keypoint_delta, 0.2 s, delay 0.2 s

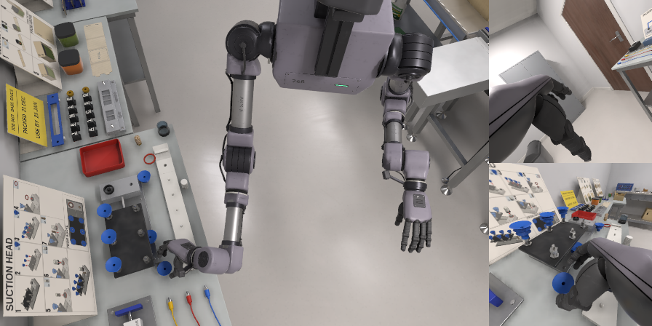R -235 1243 345, -47 84 -27, -49 0 87, 60, tips 15 9 124, 24 84 125, 5 85 125, -11 40 66, -27 37 60. L 487 1124 404, -6 86 -50, 10 50 86, 96, tips 15 12 123, 26 -105 124, 5 -106 125, -16 -106 122, -40 -102 103. Base. Camera 1306, 1 87 50, 100 -1 0

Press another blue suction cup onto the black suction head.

R489527494498501503502501495t500500500i500500500m500501500r500500501l500500500 L500500500 B500500500
